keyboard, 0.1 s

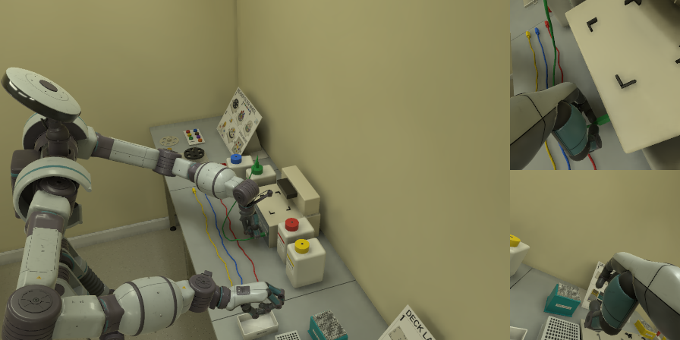R 51 1157 920, 54 84 5, 84 -54 6, 16, tips 24 32 133, 26 84 135, 9 54 93. L 0 1349 1449, 27 84 -47, 36 -55 -75, 0, tips 24 -45 134, 27 -70 136, 9 -55 93. Base. Camera 1394, 0 56 83, 100 0 0

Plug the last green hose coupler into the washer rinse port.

L> thumb 1 -6 -3 index 1 6 -3 middle 0 1 -2
